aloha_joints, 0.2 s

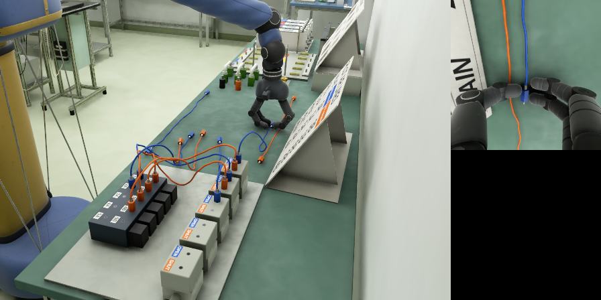R joints 83 -6 -126 32 -61 23 -32, 1016 28 5, 5 0 -100, -98 18 -5, 13, tips 0 -19 159, 15 17 161, -15 17 160. Torso joints 845. Camera 1176 -1233 622, -22 84 -49, 97 26 2
[1.456, -0.109, -2.203, 0.563, -1.067, 0.394, -0.562, 0.09, 0.000, -0.019, 0.159, 0.015, 0.017, 0.161, -0.015, 0.017, 0.160, 0.845]

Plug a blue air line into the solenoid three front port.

[1.456, -0.108, -2.203, 0.563, -1.067, 0.394, -0.562, 0.03, 0.000, -0.016, 0.159, 0.015, 0.011, 0.161, -0.015, 0.012, 0.160, 0.845]
